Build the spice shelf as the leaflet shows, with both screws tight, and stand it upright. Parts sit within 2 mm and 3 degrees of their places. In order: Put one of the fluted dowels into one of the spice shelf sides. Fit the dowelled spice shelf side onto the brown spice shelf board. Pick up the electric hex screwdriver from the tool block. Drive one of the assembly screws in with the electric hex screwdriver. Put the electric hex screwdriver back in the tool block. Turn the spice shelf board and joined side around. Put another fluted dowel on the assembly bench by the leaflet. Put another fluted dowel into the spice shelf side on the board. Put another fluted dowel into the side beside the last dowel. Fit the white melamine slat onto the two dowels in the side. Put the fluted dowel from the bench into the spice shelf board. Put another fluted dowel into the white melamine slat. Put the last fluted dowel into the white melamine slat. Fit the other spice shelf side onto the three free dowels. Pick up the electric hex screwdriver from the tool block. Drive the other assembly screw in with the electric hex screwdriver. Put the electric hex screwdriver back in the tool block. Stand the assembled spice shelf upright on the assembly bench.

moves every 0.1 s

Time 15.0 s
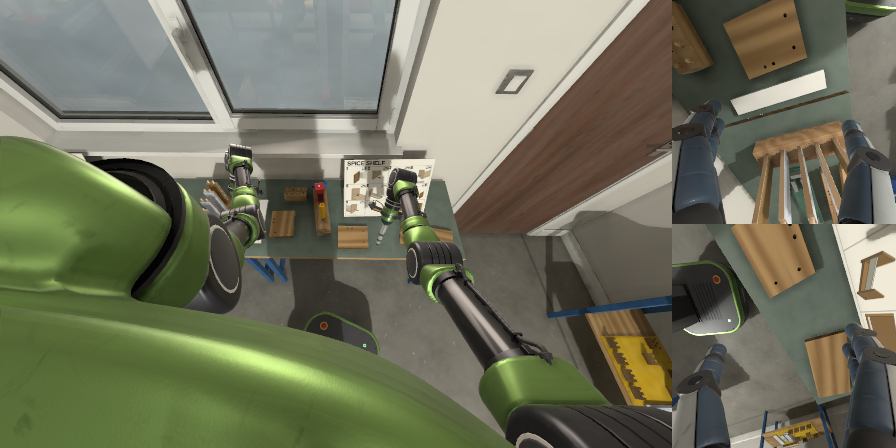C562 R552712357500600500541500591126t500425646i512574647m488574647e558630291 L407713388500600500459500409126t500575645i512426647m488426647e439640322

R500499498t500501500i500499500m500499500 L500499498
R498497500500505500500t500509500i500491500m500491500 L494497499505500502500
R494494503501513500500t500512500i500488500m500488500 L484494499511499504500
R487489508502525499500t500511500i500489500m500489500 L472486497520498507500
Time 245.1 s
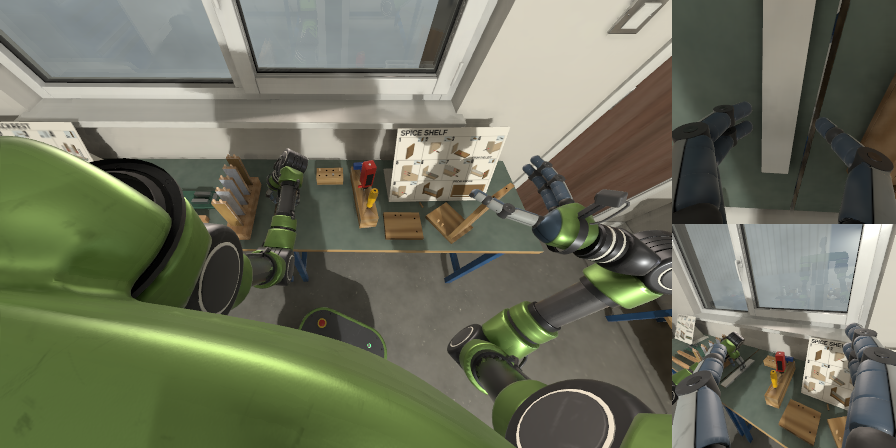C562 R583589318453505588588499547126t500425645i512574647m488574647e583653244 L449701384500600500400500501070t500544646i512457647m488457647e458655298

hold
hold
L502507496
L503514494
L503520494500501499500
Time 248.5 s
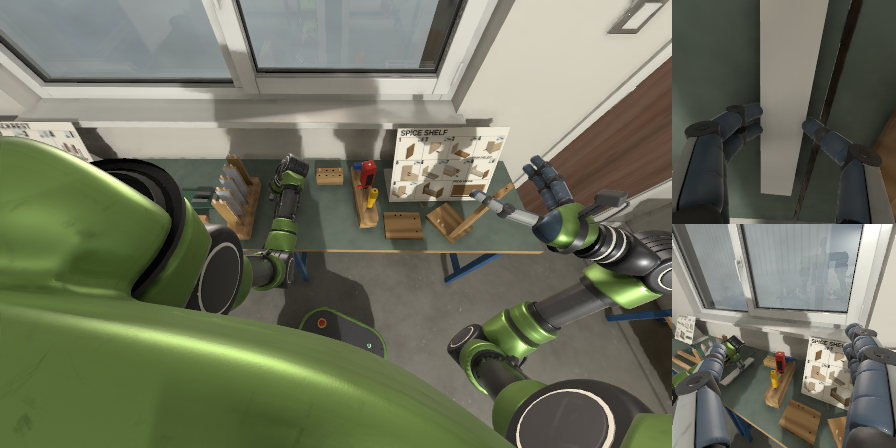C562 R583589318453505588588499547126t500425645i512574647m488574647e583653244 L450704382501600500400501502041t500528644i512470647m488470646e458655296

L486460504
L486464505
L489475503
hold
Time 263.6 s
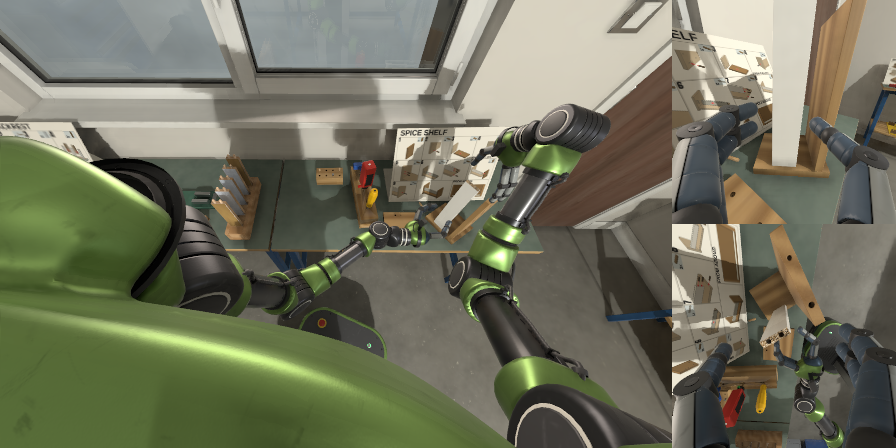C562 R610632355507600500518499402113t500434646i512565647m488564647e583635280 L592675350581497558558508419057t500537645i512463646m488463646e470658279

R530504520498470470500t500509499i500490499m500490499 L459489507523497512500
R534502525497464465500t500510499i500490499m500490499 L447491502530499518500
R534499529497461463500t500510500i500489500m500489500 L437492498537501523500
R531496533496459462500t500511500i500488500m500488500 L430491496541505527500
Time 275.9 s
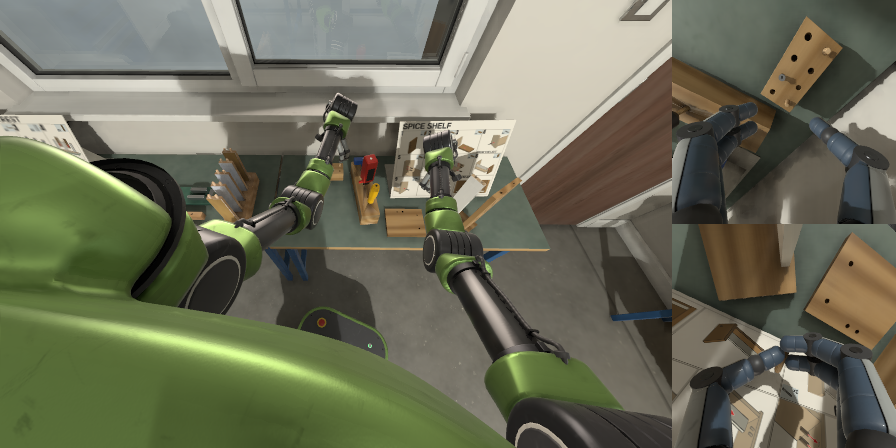C562 R594680384500599489416494447000t500492629i512505630m488508631e566625294 L505674423511599495453509588057t500537645i512463646m488463646e478631330

R469462498525526517500
R465462491529531521500
R465462485532534524500t500502499m500496498
R469464480532535526500i500499500
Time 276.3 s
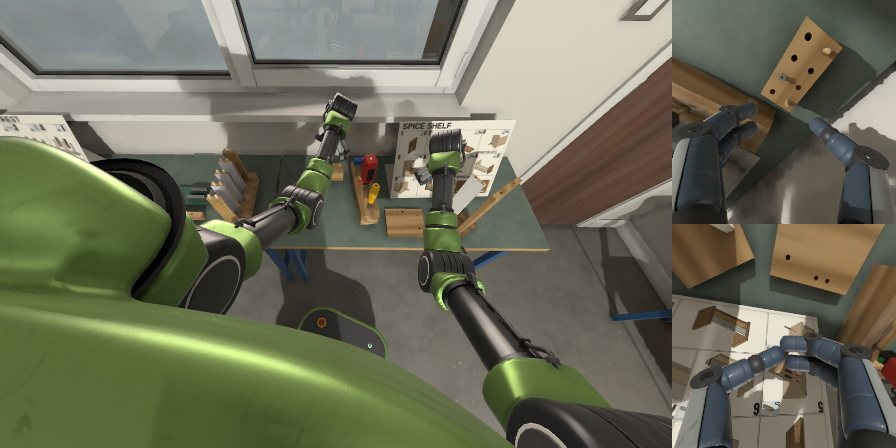C562 R583669384482596522405489472000t500492629i512505630m488508631e564636284 L505674423511599495453510588057t500537645i512463646m488463646e478631330

R475466476533536527500
R483469473532536529500t500502499i500499499m500496498
R491471471532535530500i500499499m500495497
R500472469532534532500t500502499
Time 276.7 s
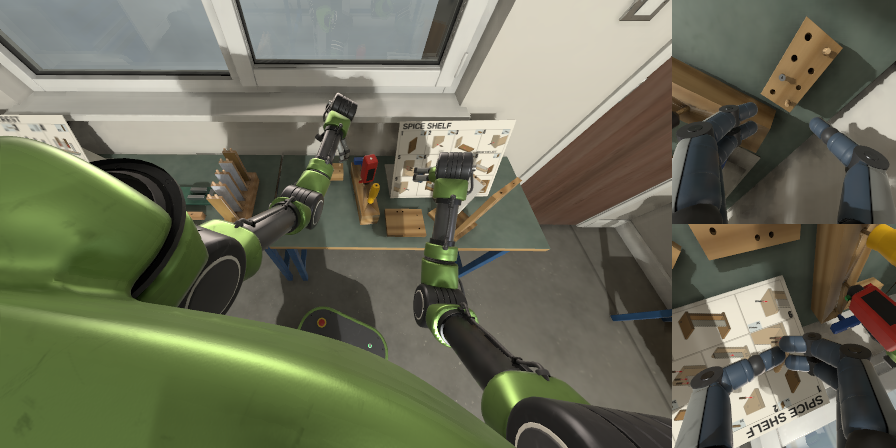C562 R576658377473574562407465502000t500493629i512504630m488508631e563649266 L505674423511599495453510588057t500537645i512463646m488463646e478631330

R507472468532534533500
R514471467531533534500
R519469468530532535500
R524467468530531536500
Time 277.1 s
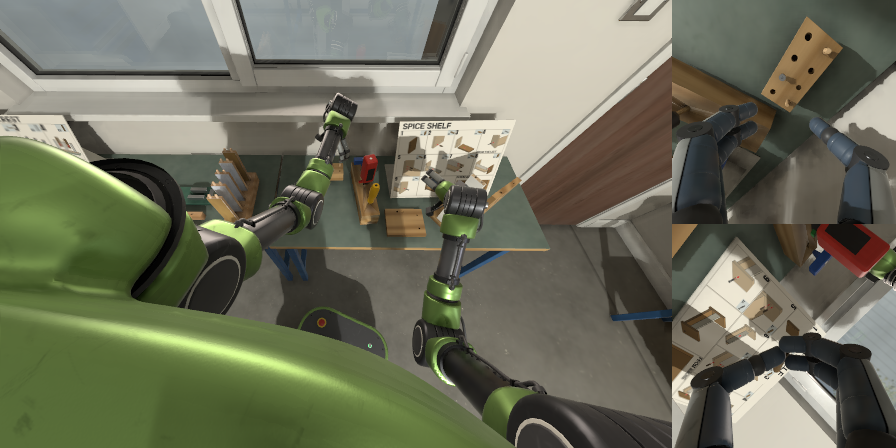C562 R579648369482538591429431515000t500493629i512504629m488508631e561657246 L505674423511599495453509588057t500537645i512463646m488463646e478631331

R526464469530530538500
R528461472530529539500t500501500
R529459475530528540500
R530458479530526541500
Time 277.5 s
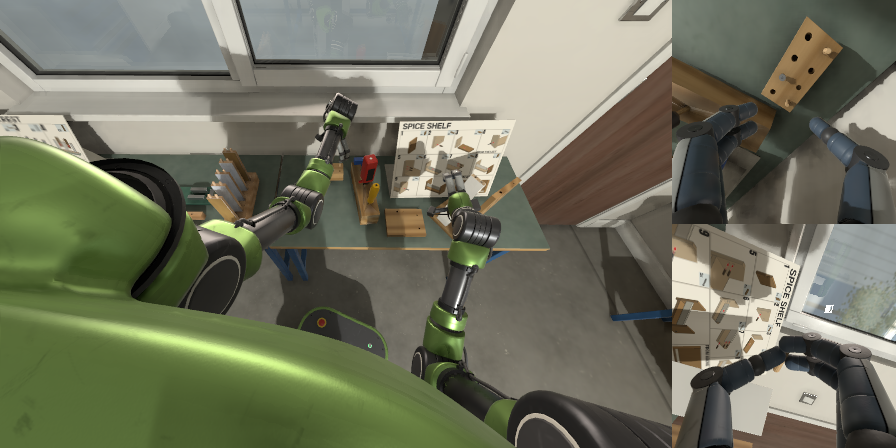C562 R588636360505503600467406505000t500493629i512504629m488508631e559659233 L505674424511599495453509588057t500537645i512463646m488463646e478631331

R531458481529525542500m500496497
R532461484529523543500
R534464487529522544500
R536472489529519545500
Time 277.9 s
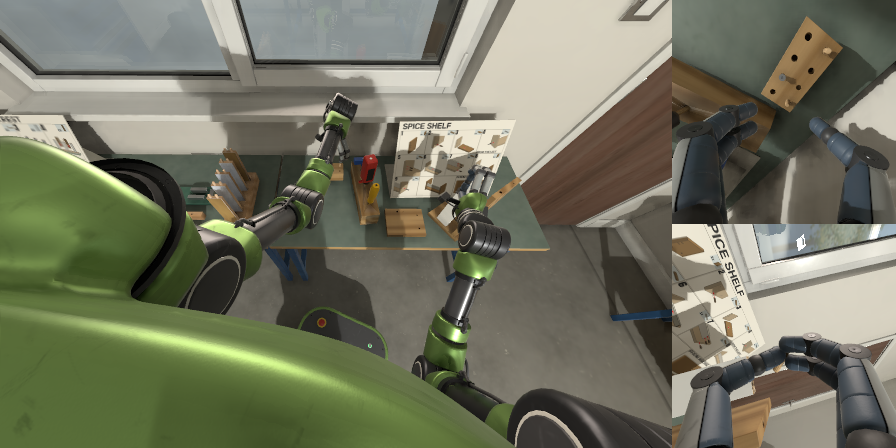C562 R599622355535481592511403476000t500493629i512504629m488508631e558660229 L505674424511599495453509588057t500537645i512463646m488463646e478631331

R539479490529517545500
R540487489528514544500
R540494487526512541500
R534500485522508535500
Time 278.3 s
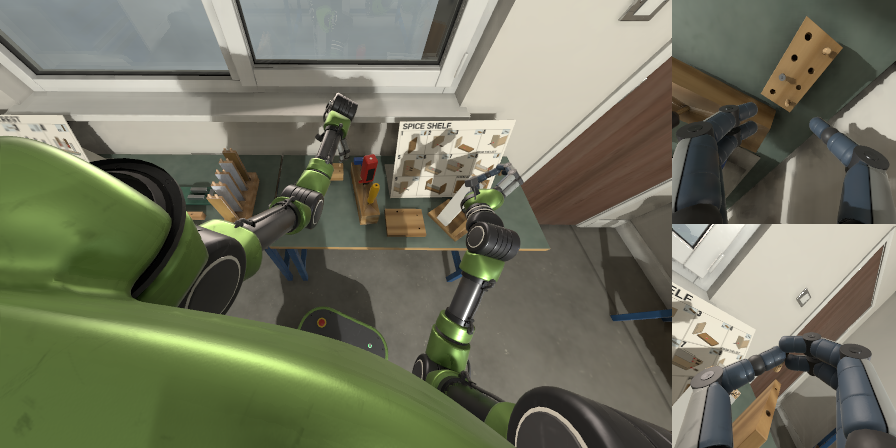C562 R612617352560478577545430445000t500493629i512504629m488508631e559660229 L505674424511599495453509588057t500537645i512463646m488463646e478631331

R527505483517505528500
R518512486512503519500
R511518490507502512500
R506523494504501506500
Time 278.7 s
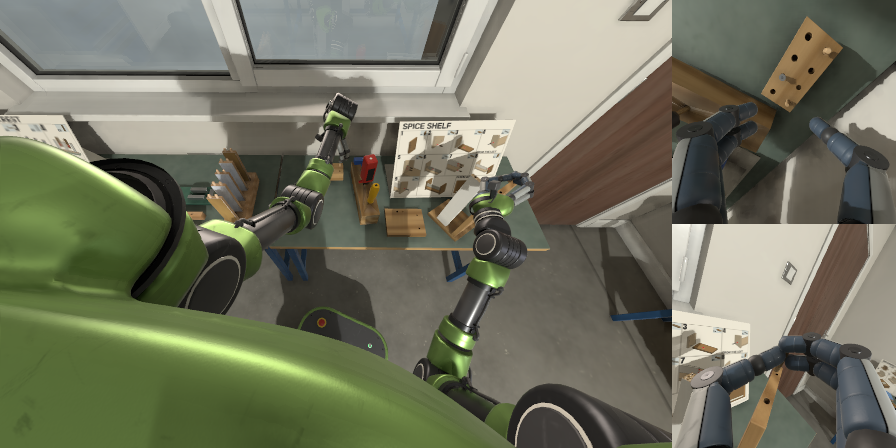C562 R619620347569483571557453433000t500493629i512504629m488508631e558660226 L505674424510599495453509588057t500537645i512463646m488463646e478631331

R502524497
R501518498
hold
hold
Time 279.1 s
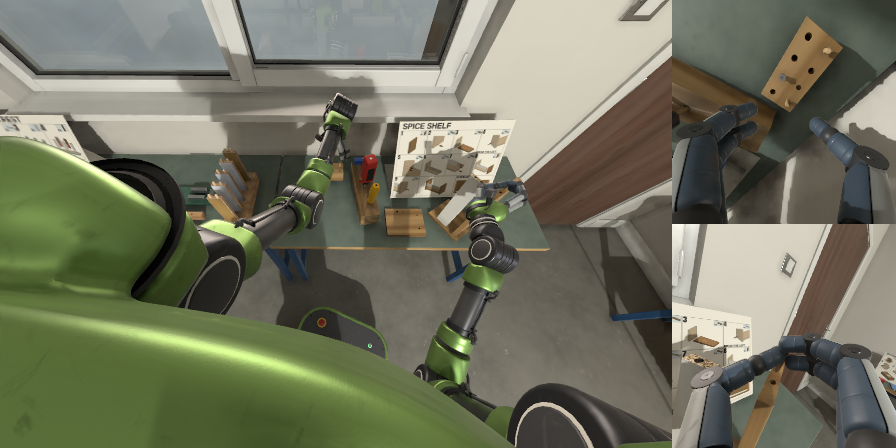C562 R620626347569484570558456432000t500493629i512504629m488508631e556660223 L505674424510599495453509588057t500537645i512463646m488463646e478631331

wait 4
R499499499
R499499500
hold
hold
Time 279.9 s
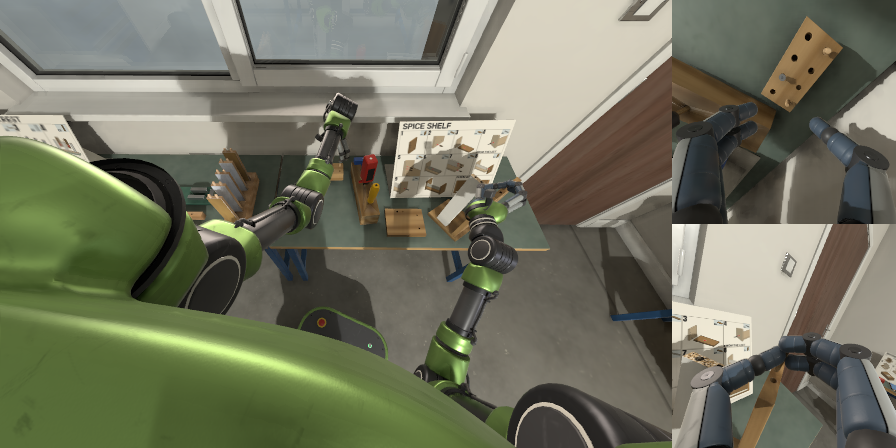C562 R620627347569484570558456432000t500493629i512504629m488508631e556660223 L505674424510599495453509588057t500537645i512463646m488463646e478631331

hold
R499503498498500499500
R499507496496500498500
R499507496
R499504497498500498500
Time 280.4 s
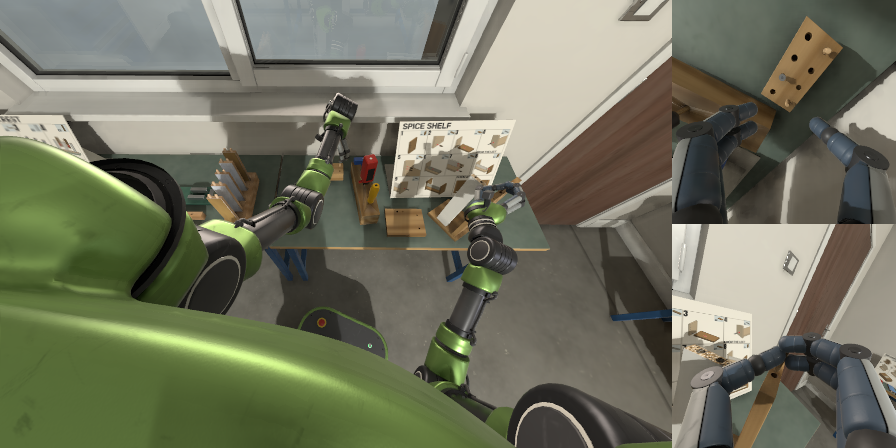C562 R620628346569485571558453433000t500493629i512504629m488508631e556660222 L505674424510599495453509588057t500537645i512463646m488463646e478631331

hold
hold
hold
R501499500
hold
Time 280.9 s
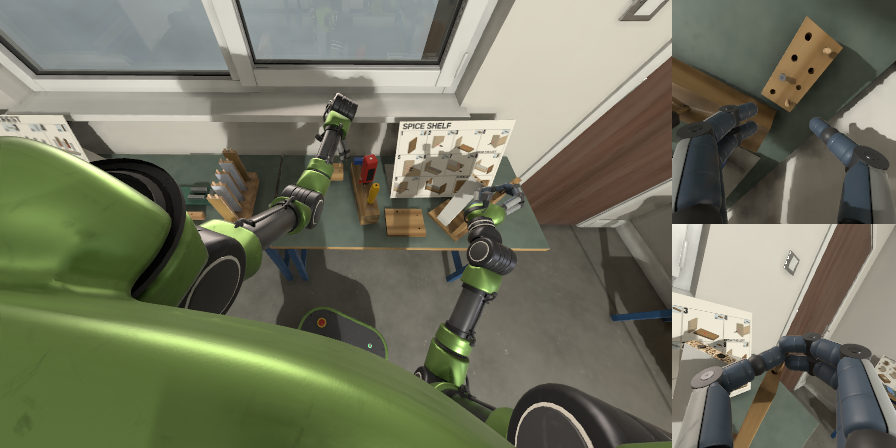C562 R620629346569485571557452434000t500493629i512504629m488508631e556660222 L505674424510599495453509588057t500537645i512463646m488463646e478631331

hold
hold
R500499499
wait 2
R499499498500500501500
hold
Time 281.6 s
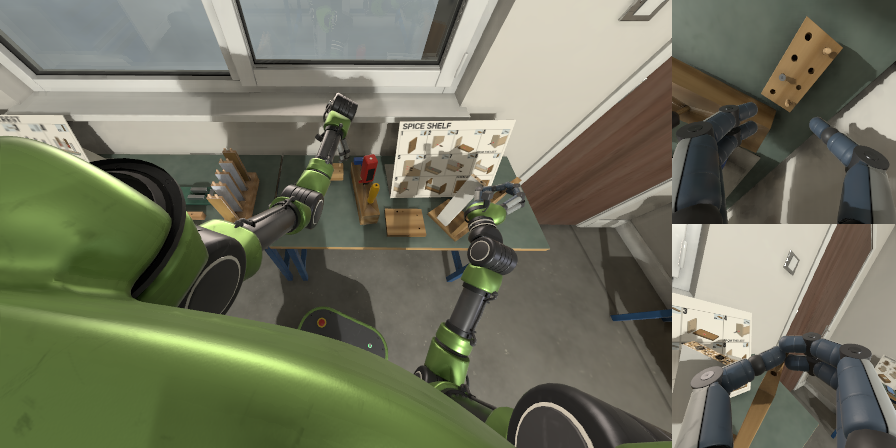C562 R620629346569485571557452434000t500493629i512504629m488508631e556660223 L505674424510599495453509588057t500537645i512463646m488463646e478631331

hold
hold
R499500499
R498502499
R498503499
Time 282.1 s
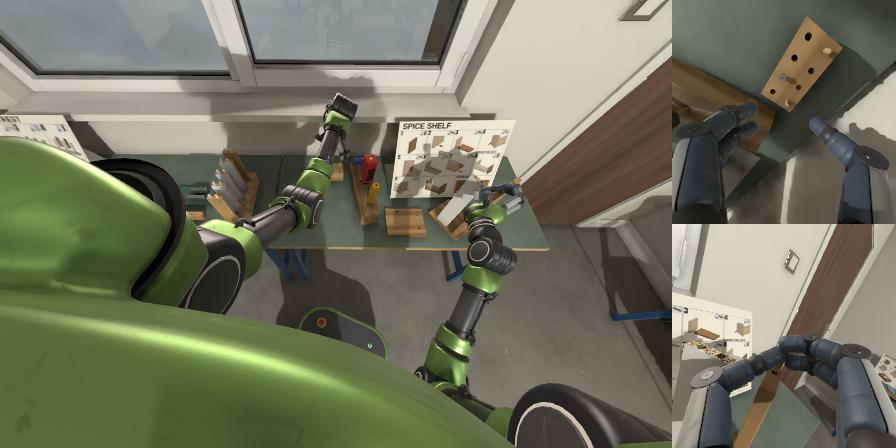C562 R620629346569485571558452434000t500493629i512504629m488508631e556660222 L505674424510599495453509588057t500537645i512463646m488463646e478631331

R499503499
R499502499
hold
hold
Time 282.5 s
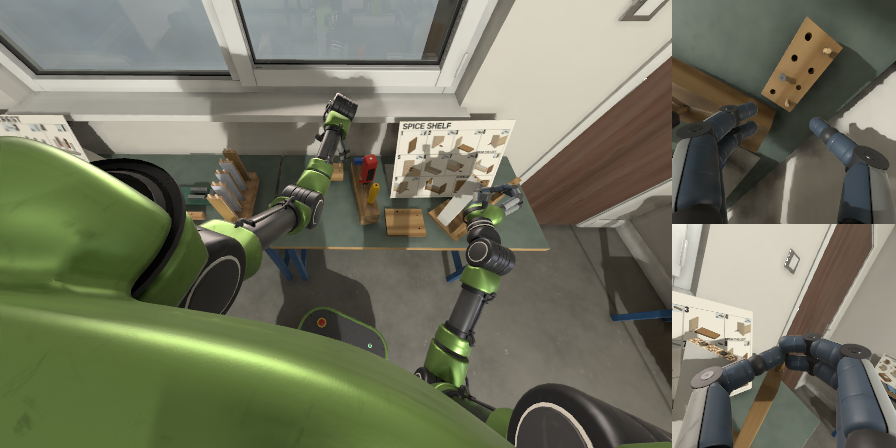C562 R619630346569485571558452434000t500493629i512504629m488508631e556660222 L505674424510599495453509588057t500537645i512463646m488463646e478631331

hold
hold
R500502499
R501504499
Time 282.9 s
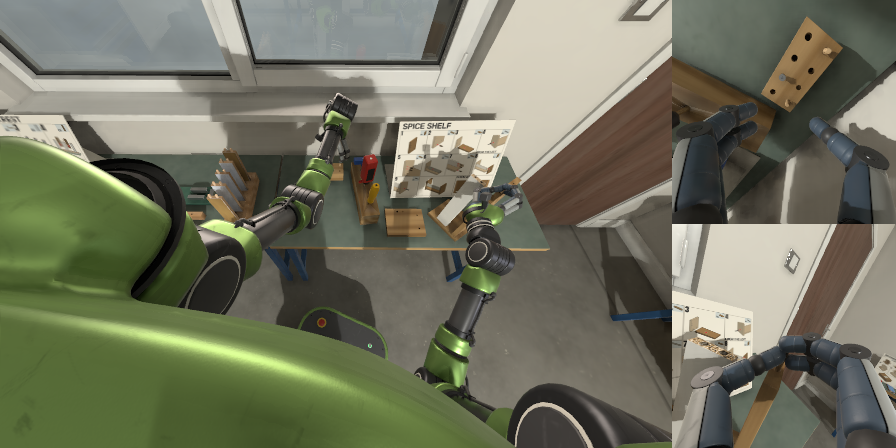C562 R619630346569485571558452434000t500493629i512504629m488508631e556660222 L505674424510599495453509588057t500537645i512463646m488463646e478631331

R501505499
hold
Rt500501500m500495497
hold
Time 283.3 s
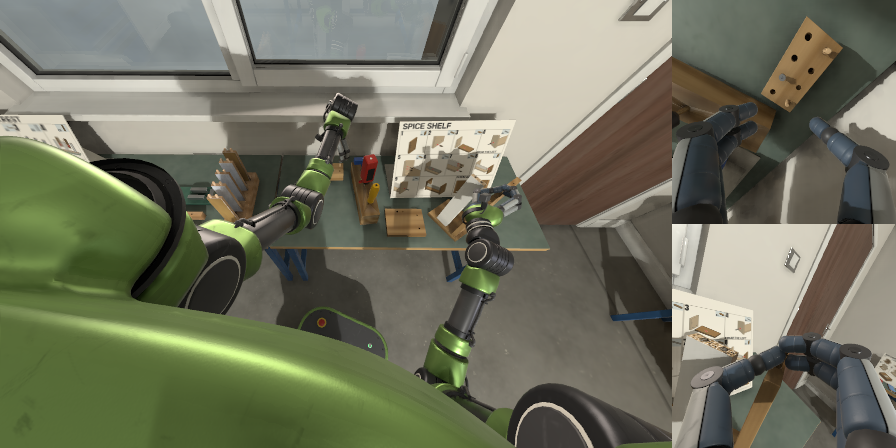C562 R620631346569485571558452434000t500492629i512504629m488508631e556660222 L505674424510599495453509588057t500537645i512463646m488463646e478631331

hold
Rt500502499
hold
R500500499t500501499m500496497
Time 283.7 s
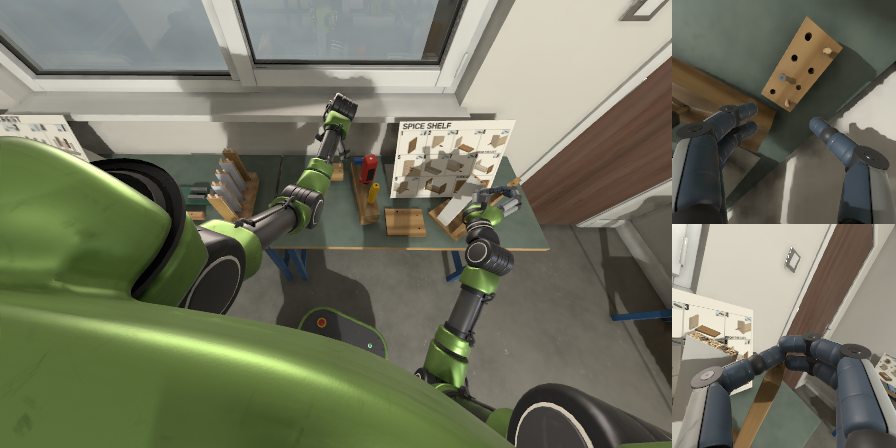C562 R620631346569485571558452434000t500492630i512504629m488507631e555660222 L505674424510599495453509588057t500537645i512463646m488463646e478631331

hold
R501501499
Rm500497498
hold
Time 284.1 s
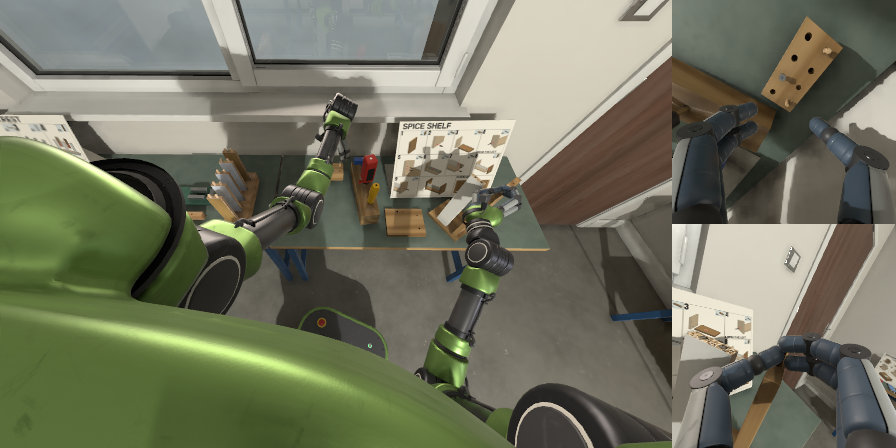C562 R620632346569485571558452434000t500491630i512504629m488507630e555660222 L505674424510599495453509588057t500537645i512463646m488463646e478631331

hold
hold
R499499499m500499499
Rt500501500m500499500
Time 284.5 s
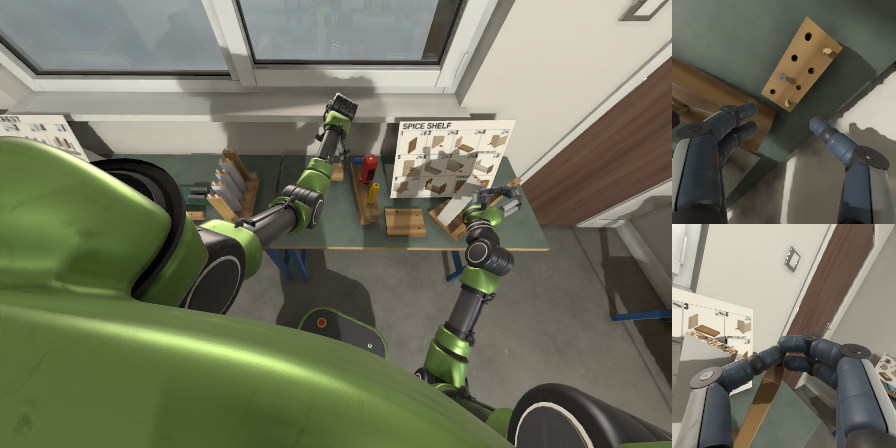C562 R620632346569485571558452434000t500491630i512504629m488507630e555660222 L505674424510599495453509588057t500537645i512463646m488463646e478631331

Rt500498500i500502500m500502500
Rt500497500i500503500m500503500
R500499499500500499500t500495500i500506500m500505500
Rt500489500i500513501m500511500
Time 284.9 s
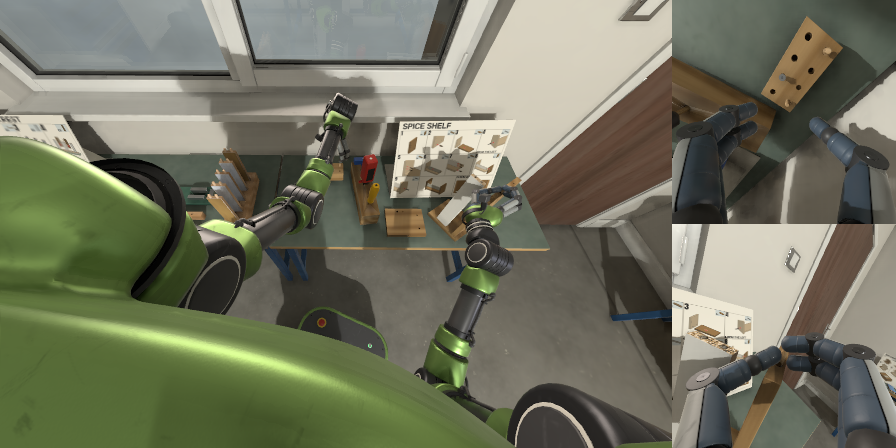C562 R620632346569485571557452434004t500488630i512507629m488510630e555660221 L505674424510599495453509588057t500537645i512463646m488463646e478631331

Ri500512501
hold
Rt500498500i500505501
hold
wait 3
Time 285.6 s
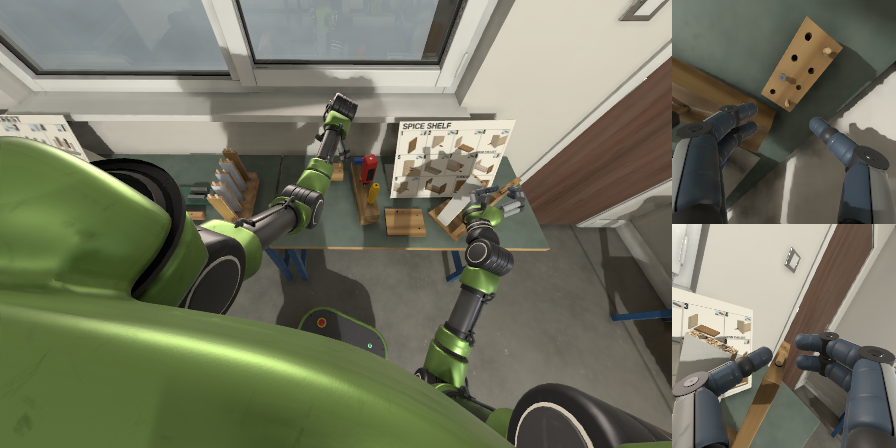C562 R620631346569485571557452434022t500480630i512519631m488519630e555660222 L505674424510599495453509588057t500537645i512463646m488463646e478631331

hold
R497500497
R493500492
R489500488
R487499486
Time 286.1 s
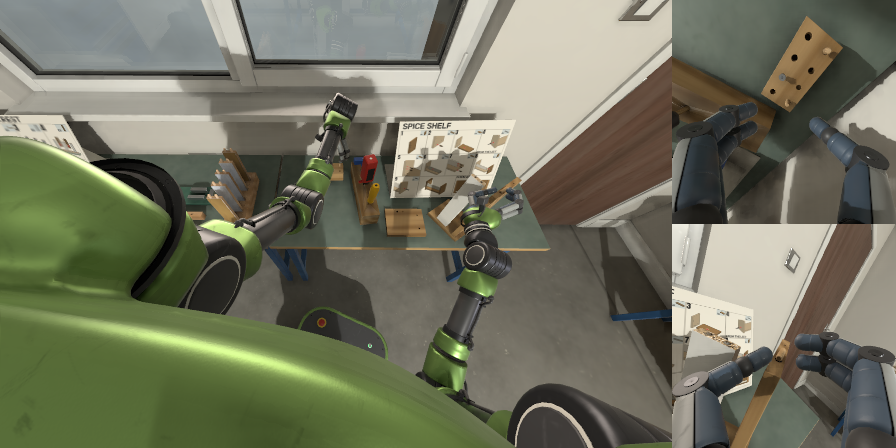C562 R618632344569485571557451434022t500480630i512519631m488519630e554660219 L505674424510599495453509588057t500537645i512463646m488463646e478631331

R485494484
R483485481
R482478480
R482473480
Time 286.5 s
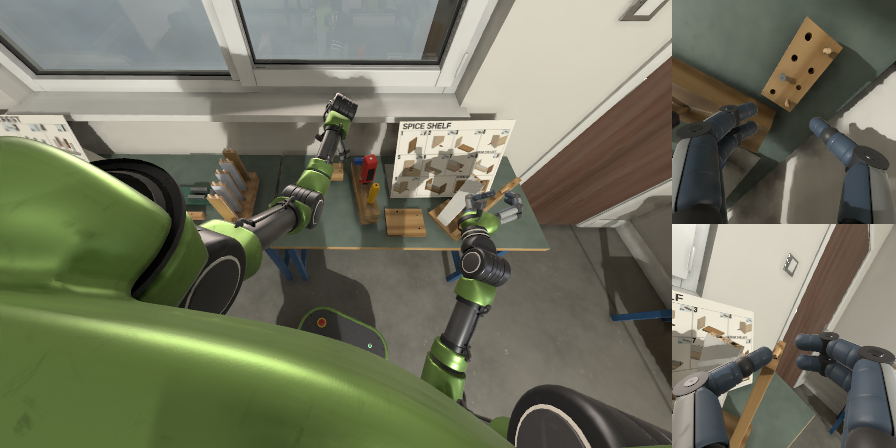C562 R613627339569485571557451434022t500480630i512519631m488519630e552659214 L505674424510599495453509588057t500537645i512463646m488463646e478631331

R486477484
R491485489
hold
hold
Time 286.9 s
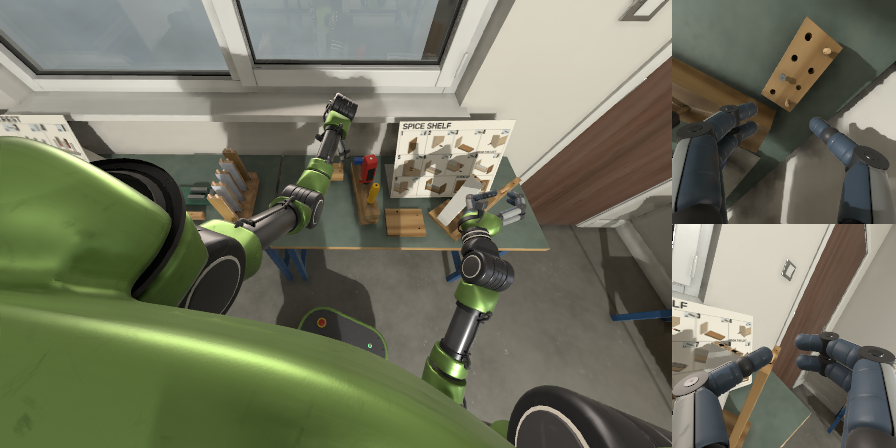C562 R610623336569485571557452434022t500480630i512519631m488519630e552659212 L505674424510599495453509588057t500537645i512463646m488463646e478631331

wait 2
Rt500498502i500502502m500502503
Rt500486511i500514511m500514511
Rt500466517i500534517m500534517
Rt500453514i500543514m500543514
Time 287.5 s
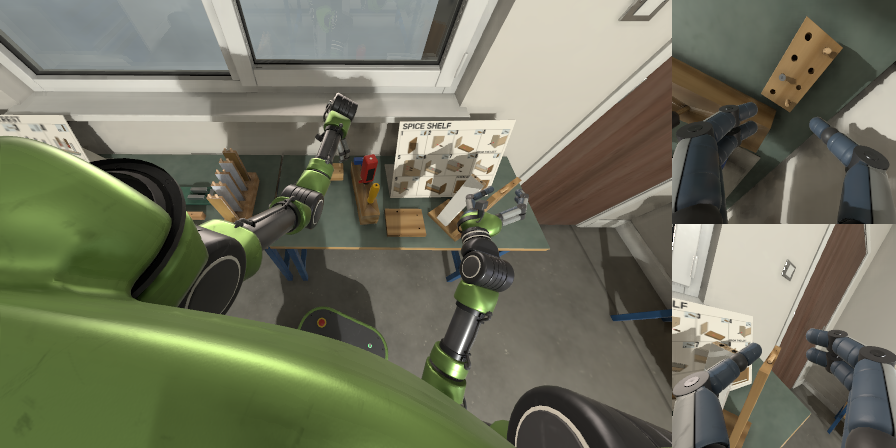C562 R610623336569485571557452434063t500459644i512539645m488539645e551659212 L505674424510599495453509588057t500537645i512463646m488463646e478631331

Rt500459506i500538507m500538507
Ri500523500
Rt500489498i500514498m500514498
hold
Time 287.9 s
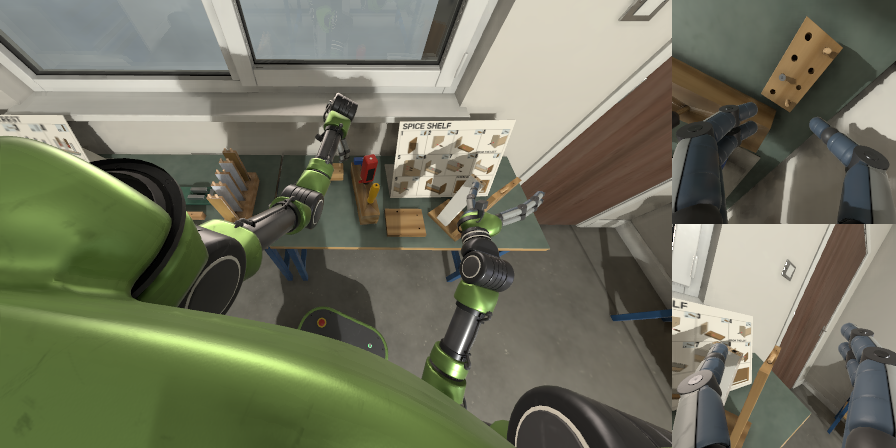C562 R610623336569485571557452434126t500426646i512571647m488571647e551659212 L505674424510599495453509588057t500537645i512463646m488463646e478631331

hold
R501498501499503507500t500508500i500492500m500492500
R502497503497507515500t500512500i500488500m500488500
R504495506494513527500m500489500
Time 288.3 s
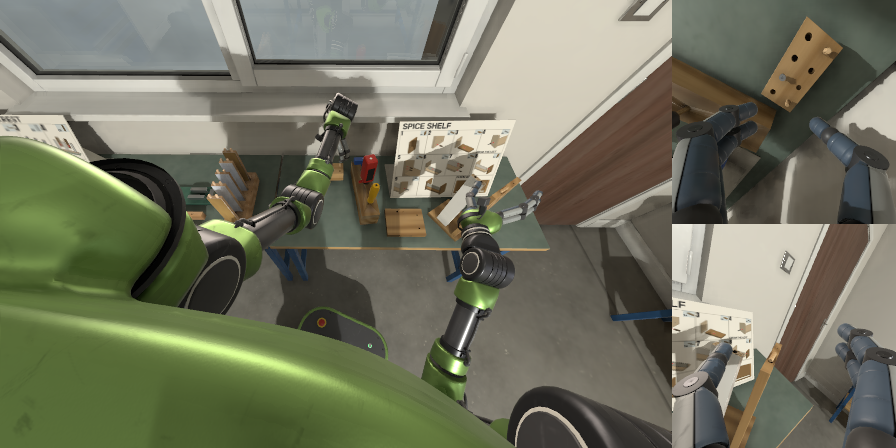C562 R610623337573493568559456432113t500434646i512564647m488564647e552659214 L505674424510599495453509588057t500537645i512463646m488463646e478631331

R506493508492518536500t500508500
R508492509490522543500t500510502i500493501m500493501
R509492509490524547500t500502500i500498500m500498500
R510492509489524548500t500508501i500493501m500494501
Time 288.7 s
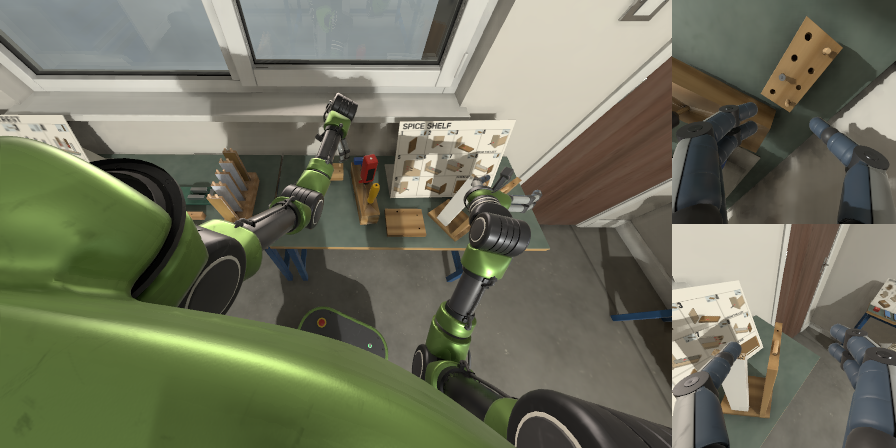C562 R613622339580534549558476423099t500442647i512558647m488558647e560659234 L505674424510599495453509588057t500537645i512463646m488463646e478631331

R510492509489524549500t500522500i500482501m500483501
R511491510489524549500t500501500i500499500m500499500
R511491510489525549500t500512499i500490500m500490500
R512492510489524549500t500486498i500510498m500509498
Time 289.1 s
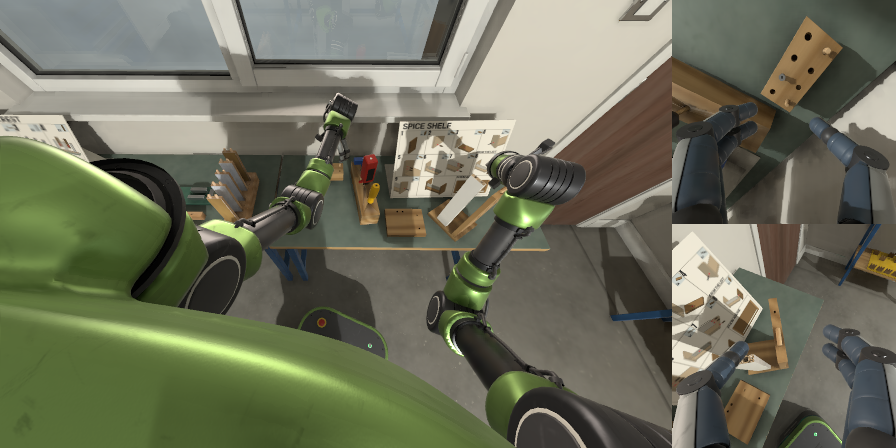C562 R616621343559577524544494410080t500453647i512549648m488550648e571649263 L505674423510599495453509588057t500537645i512463646m488463646e478631331

R513492509489524549500
R513493508489523547500
R512494507490521543500
R510497505493517534500m500502500
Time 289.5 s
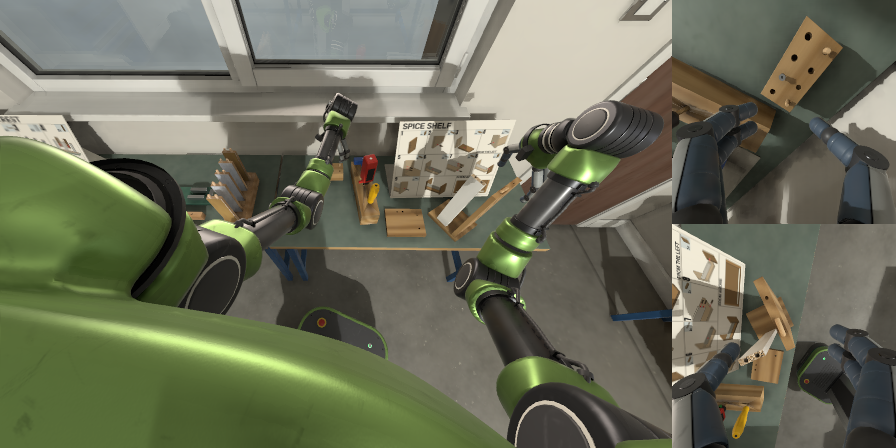C562 R619620345518598504522500402099t500441646i512557646m488557646e586635279 L505674423510599495453509588057t500537645i512463646m488463646e478631330

R507501504495512525500
R504509501497507516500
R501516500
R500515499500502504500
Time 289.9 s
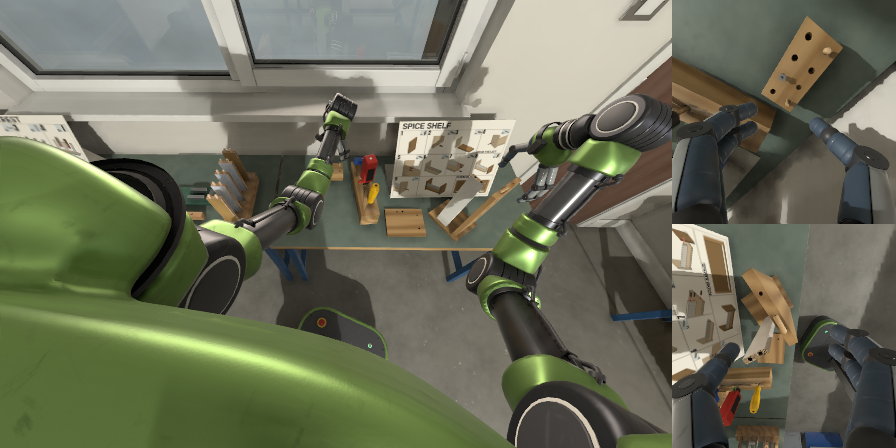C562 R620623346500600500514500401100t500441646i512558646m488558647e592631280 L505674423510599495453509588057t500537645i512463646m488463646e478631330

R500510499500501501500
hold
hold
hold
R499499499
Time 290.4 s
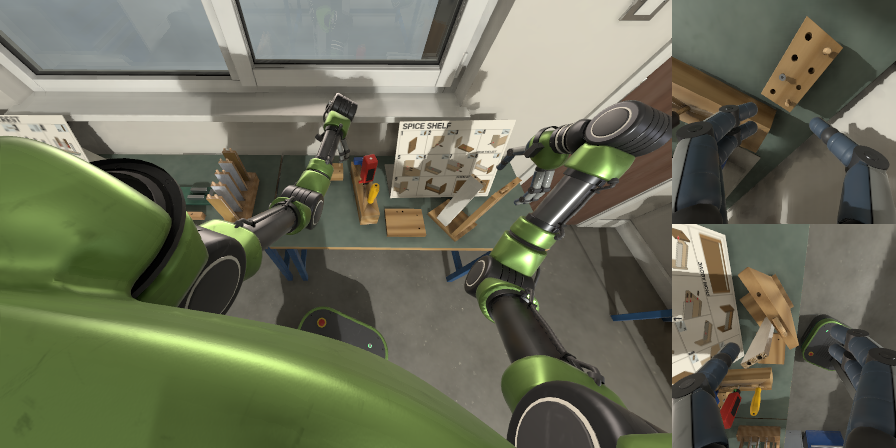C562 R620625346499600500513500401100t500441646i512558646m488558647e591632279 L505674423510599495453509588057t500537645i512463646m488463646e478631330

hold
Rt500497500i500503500m500502500
Rt500492501i500508501m500507501
Rt500487501i500513501m500513501
Rt500487500i500513500m500513500
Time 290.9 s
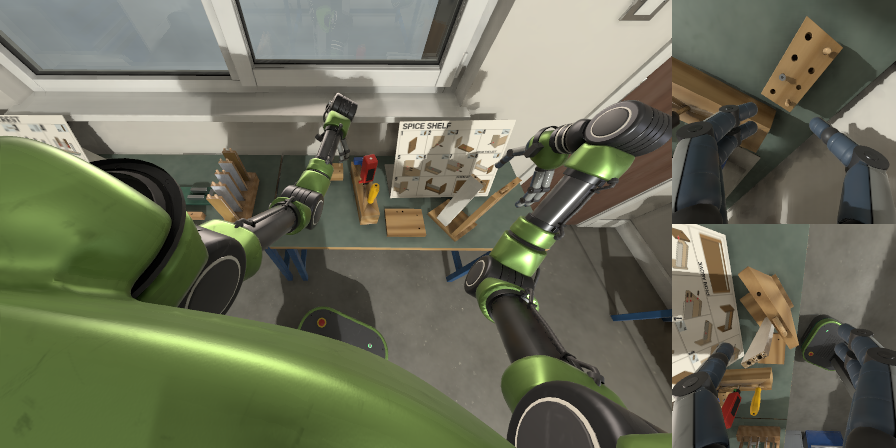C562 R620625346499600500513500401120t500431647i512568647m488568647e591632279 L505674423510599495453509588057t500537645i512463646m488463646e478631330

Rm500509499
Rt500496499
hold
hold
Rt500504500i500496500m500496500 L504488497500503496500
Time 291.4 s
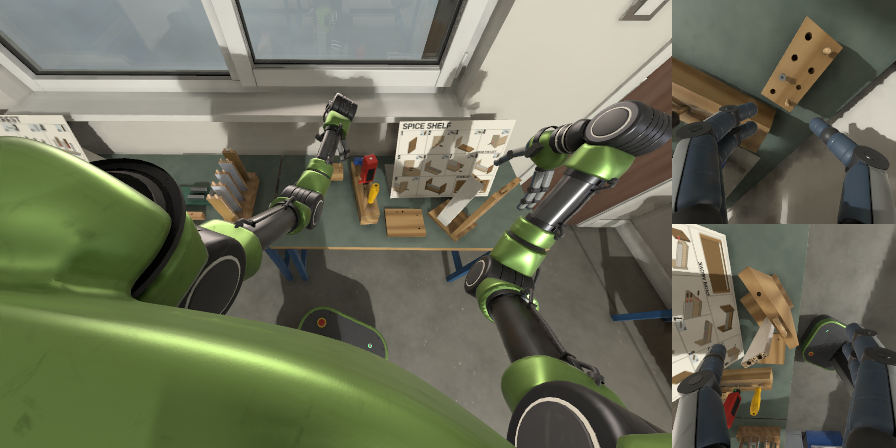C562 R620625346499600500513500401126t500425646i512574647m488574646e591632279 L505674423511599495453509588057t500537645i512463646m488463646e478631330

Rt500512500i500488500m500488500 L509476495500506490500
Ri500488500m500488500 L516459488500511481500
Rt500511500i500489500m500489500 L521447481501515474500
Rt500510500i500489500m500489500 L527438471501519468500
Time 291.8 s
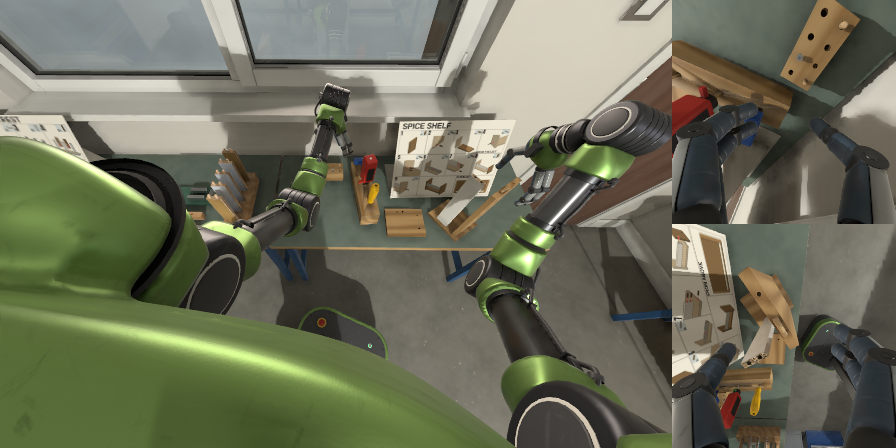C562 R620625346499600500513500401105t500438646i512560647m488560647e591632279 L511662420529595493466517592057t500537645i512463646m488463646e475633330

Rt500511500i500489500m500489500 L533436464501521466500
Rt500511500i500489500m500489500 L539443461500520467500
Rt500510499i500489499m500489499 L545452462499518471500
Rt500510497i500489495m500488495 L553465465498515477500
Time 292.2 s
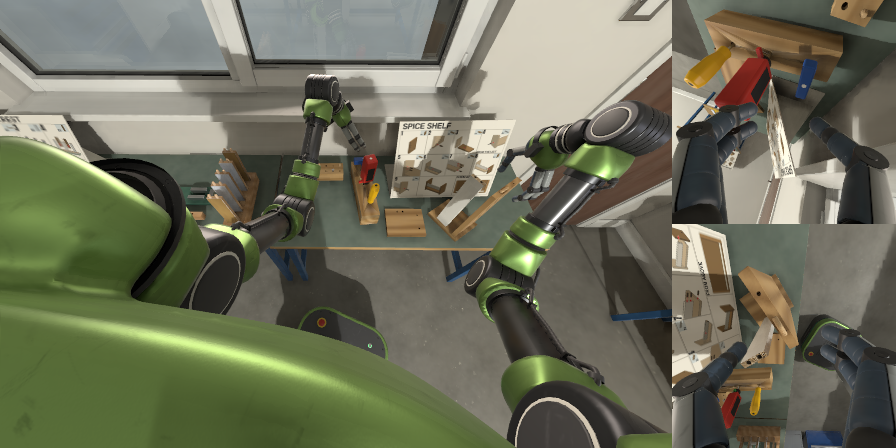C562 R620625346499600500513500401079t500451646i512547646m488547646e592632279 L524644408557581484493524597057t500537645i512463646m488463646e472636327

Rt500511492i500488490m500488490 L560475470498512482500
Rt500513487i500487485m500487485 L570486475498509487500
Rt500513486i500489488m500489488 L576496480498507491500
Rt500512490i500489493m500490493 L581505483499506494500
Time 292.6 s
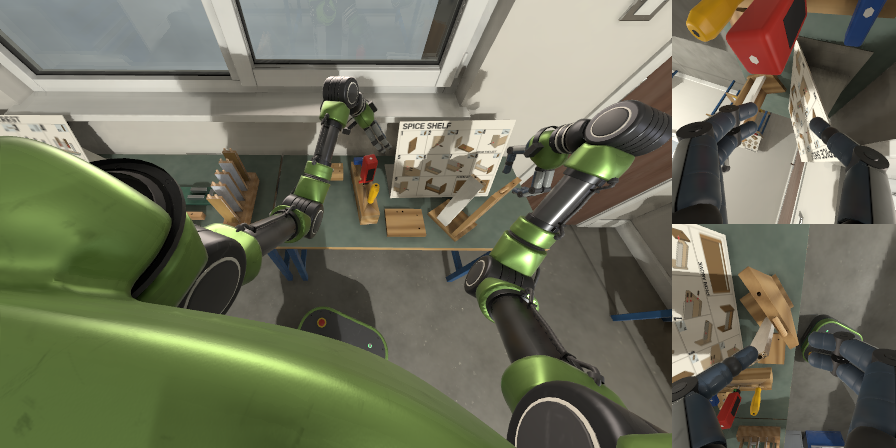C562 R620625346499600500513500401047t500466632i512531632m488531632e592632279 L546640400565572476507526596057t500537645i512463646m488463646e478636326

Rt500511495i500490497m500490497 L583512486500506495500
Rt500510498i500488499m500488499 L582517487501507494500
Rt500503499i500498499m500498499 L581521487502509493500
Rt500511495i500492497m500492497 L578527484503512490500
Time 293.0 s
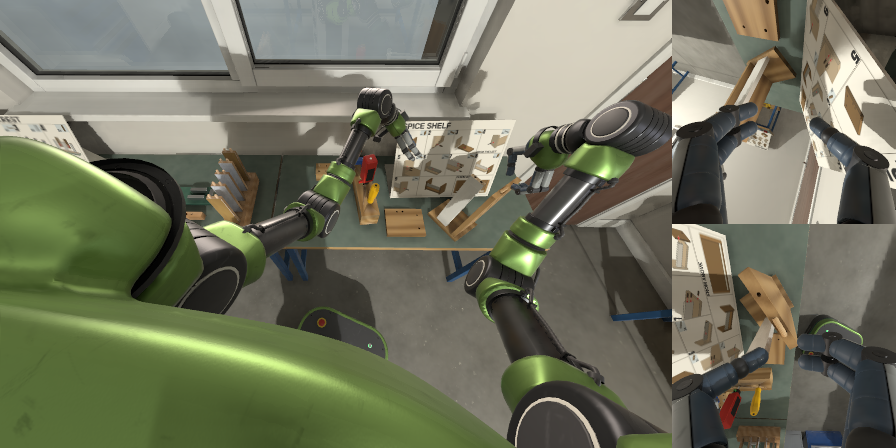C562 R620625346499600500513500401029t500476629i512522630m488522630e591632279 L572645396567568470517525595057t500537645i512463646m488463646e488632325

Rt500505500i500496500m500496500 L575531481505515487500
Rt500504501i500496501m500496501 L566535477505516485500
Rt500501501i500499501m500499501 L555536475505516485500
Rt500511495i500492497m500492497 L540534475505513487500
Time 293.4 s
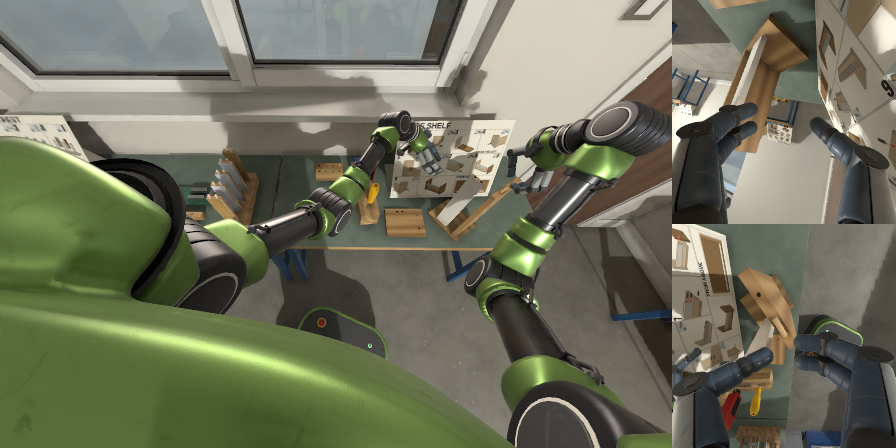C562 R620625346499600500513500401019t500481628i512518630m488518630e591632279 L593656388570559460537517591057t500537645i512463646m488463646e496628325

Rt500503499i500497499m500497499 L527528478504510489500
Rt500499502i500501501m500501501 L515519484503506493500
Rt500494504m500504502
hold
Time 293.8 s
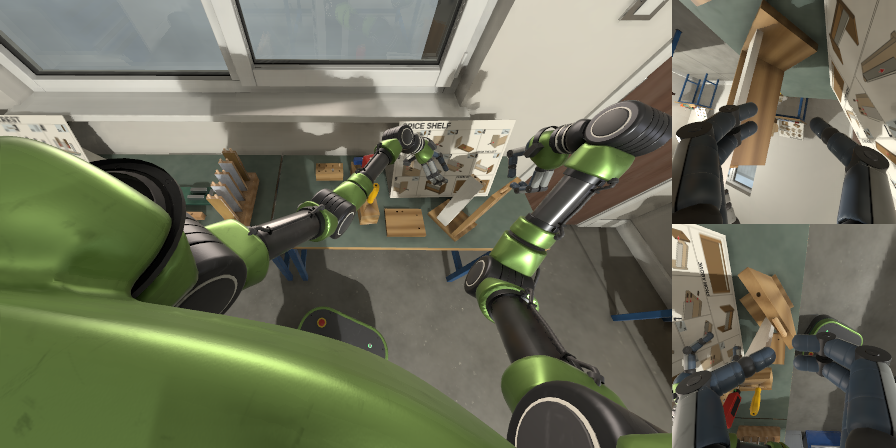C562 R620625346499600500513500401017t500482629i512517630m488517630e591632279 L599662384572555457545511589057t500537645i512463646m488463646e498628323

hold
hold
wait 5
R499498499 L498497499
R499494499e500494501 L498493499e501493502
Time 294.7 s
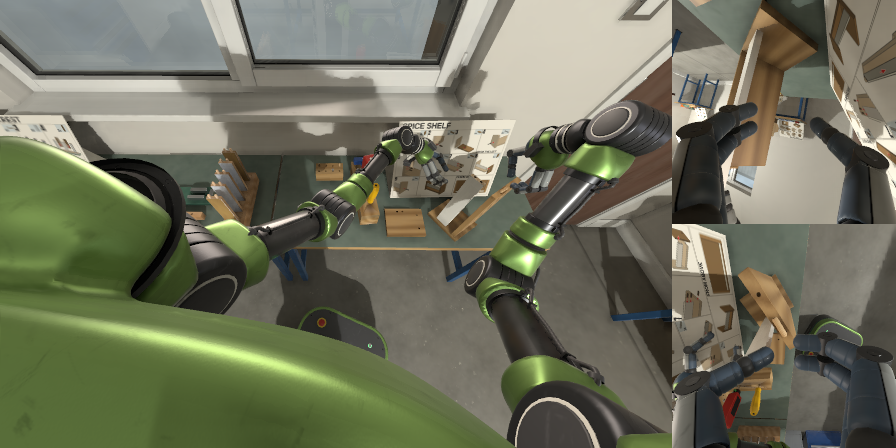C562 R620625346499600500513500401019t500481630i512517631m488517630e591632279 L599662384572555457545511589057t500537645i512463646m488463646e497628323

R499487499e500487501 L498486499e501486502
R499479499e500479501 L499479499e501477502
R499472499e501473502 L499472498e501472502
R499465499e502468503 L499465498e501469502
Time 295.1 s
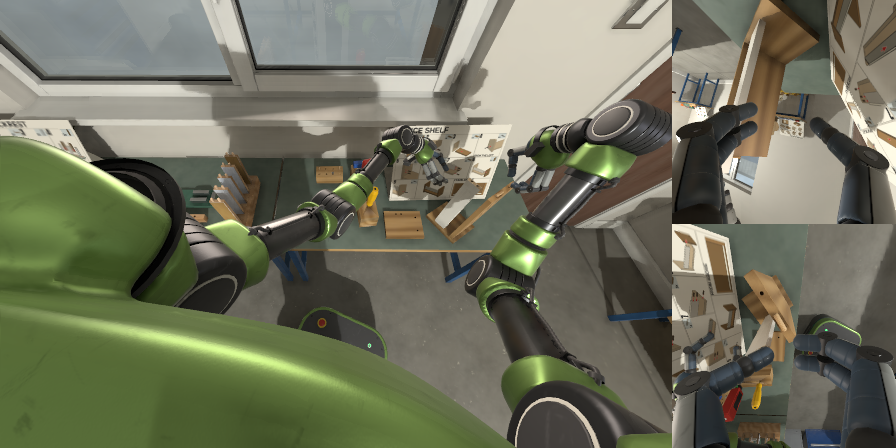C562 R620624346499600500513500401019t500481630i512517631m488517630e591633279 L599661383572555457545511589057t500537645i512463646m488463646e497629323

R499464499e501467503 L499464498e501468502
R499466500e501468502 L499466499e501467502
R499469500e500470501 L499469499e501467503
R499471500e500470501 L499470499e501468503
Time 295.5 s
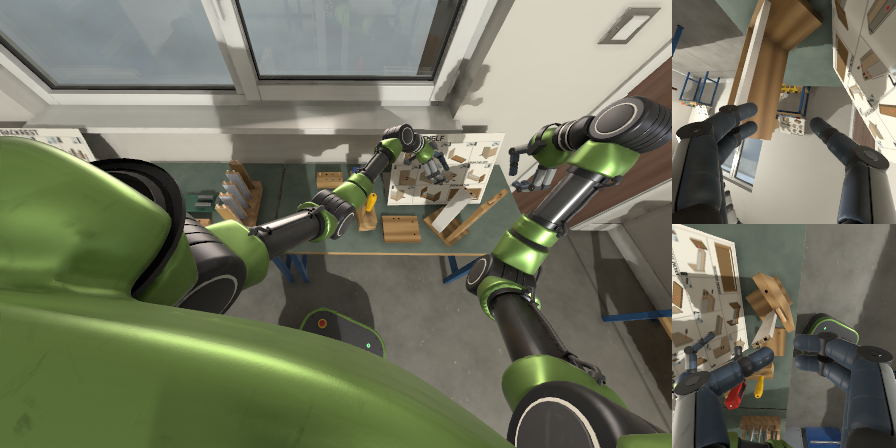C562 R620623346499600500513500401019t500481630i512517631m488517630e592633279 L599661383572555457545511589057t500537645i512463646m488463646e497630323

R498471499e500471501 L499470499e501468503
R498470499e500471501 L499470499e501469502
R498470499e500471501 L498470499e501469502
R499471499e500471500 L498471499e501468502
